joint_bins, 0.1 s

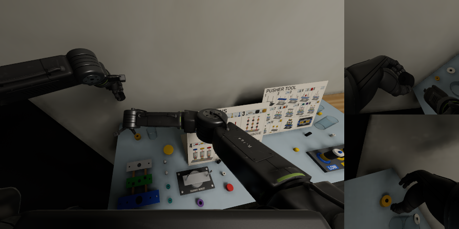R joints 68 -10 -93 73 38 -63 60, 475 220 117, -2 -1 -100, 84 55 -2, 51, tips 12 7 104, 20 71 105, 5 71 105, -9 33 56, -18 33 50. L joints 108 60 -101 119 65 -77 73, 520 232 321, 0 0 -100, -99 -17 0, 31, tips 13 -16 104, 20 -60 105, 5 -59 105, -9 -35 47, -18 -35 43. Torso joints 836. Base. Head 0 50. Camera 131 2 651, 64 0 -77, 0 -100 0

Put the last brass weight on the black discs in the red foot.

119 126 130 119 119 132 127 163 128 128 128 128 128 128 128 128 128 128 128 128 128 128 128 128 128 128 128 128 128 128 51 128 128 128 128 128 128 128 128 128 128 128 128 128 128 128 128 128 128 128 128 128
